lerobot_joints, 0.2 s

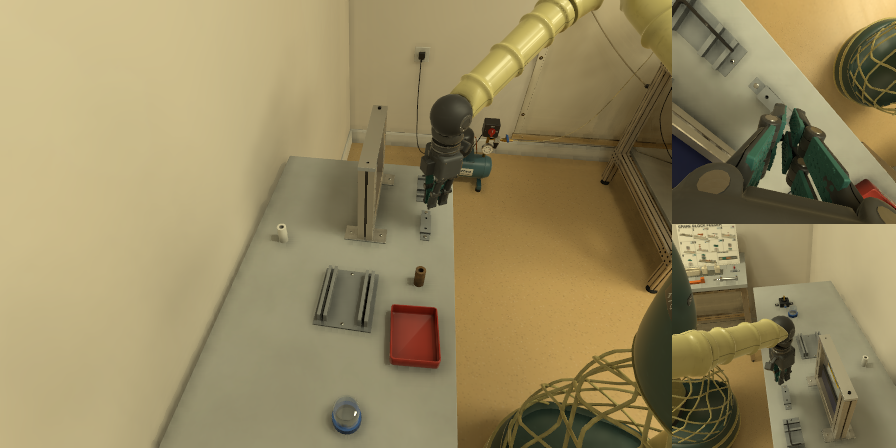R joints 128 55 39 124 98 64 17, 600 -291 112, 0 0 -100, -65 76 0, 8. Torso joints 630. Base. Camera 530 510 799, 28 -65 -71, -93 -36 -3
{"j1.pos": 128.4, "j2.pos": 55.2, "j3.pos": 38.7, "j4.pos": 124.1, "j5.pos": 98.1, "j6.pos": 63.8, "j7.pos": 16.8, "grip.pos": 7, "t1.pos": 629.9, "forward.pos": 0.0, "left.pos": 0.0, "turn_left.pos": 0.0}

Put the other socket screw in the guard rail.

{"j1.pos": 129.2, "j2.pos": 55.7, "j3.pos": 41.0, "j4.pos": 123.7, "j5.pos": 100.1, "j6.pos": 66.4, "j7.pos": 2.1, "grip.pos": 0, "t1.pos": 630.9, "forward.pos": 0.2, "left.pos": 0.0, "turn_left.pos": 0.0}
